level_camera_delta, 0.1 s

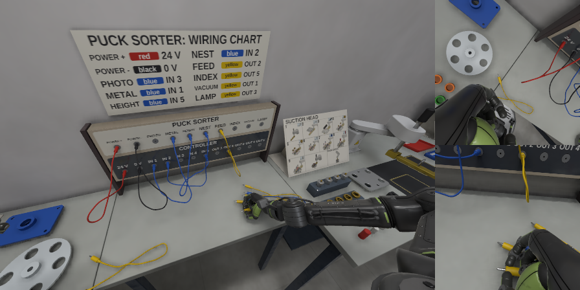R 111 596 351, -53 85 -4, -6 0 100, 0, tips 18 37 106, 19 58 108, 7 45 62, -10 43 55, -22 42 51. L -381 281 138, 85 49 21, 53 -82 -23, 14, tips 17 -26 106, 17 -68 108, 7 -44 74, -10 -40 66, -21 -39 59. Base. Head -17 36. Camera 607, 0 59 81, 100 0 0

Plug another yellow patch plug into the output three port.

R500511501500500500500t501504498i500496498m500499501r500500500l500500500 L500500500t500500499i500500500m500500500r500500499l500500500 B500500500
